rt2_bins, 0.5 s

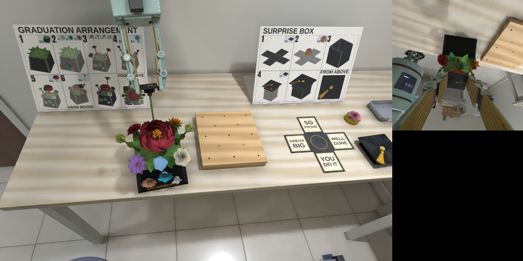R 637 109 256, -42 -57 -70, 80 -60 1, 50. Base. Camera 340 -270 671, 50 35 -80, 63 -77 6

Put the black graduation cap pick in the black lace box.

0 125 126 121 128 128 128 206 128 128 128
